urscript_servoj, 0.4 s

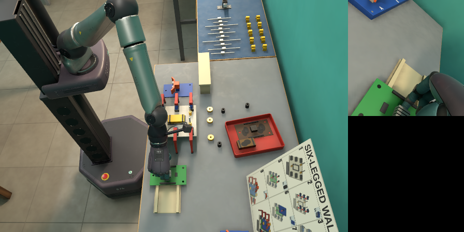R joints 29 56 -32 93 -16 14 71, 348 -495 33, 0 0 -100, -16 -99 0, 10, tips 15 28 124, 15 62 125, 6 44 67, -9 40 59, -21 39 54. Torso joints 681. Base. Camera 426 -919 972, -2 58 -81, 98 -13 -12
servoj([0.5148, 0.9687, -0.5640, 1.6259, -0.2811, 0.2399, 1.2307])
rq_move(230)
set_thumb([0.015, 0.028, 0.124])
set_index([0.015, 0.062, 0.125])
set_middle([0.006, 0.044, 0.067])
set_ring([-0.009, 0.040, 0.059])
set_little([-0.021, 0.039, 0.054])
set_torso([0.681])
set_base([0.000, 0.000, 0.0000])

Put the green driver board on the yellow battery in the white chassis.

servoj([0.4876, 0.8528, -0.5609, 1.6697, -0.3306, 0.3094, 1.2387])
rq_move(255)
set_thumb([0.016, 0.041, 0.121])
set_index([0.017, 0.050, 0.121])
set_middle([0.006, 0.044, 0.063])
set_ring([-0.010, 0.041, 0.057])
set_little([-0.021, 0.041, 0.052])
set_base([0.000, 0.000, 0.0002])
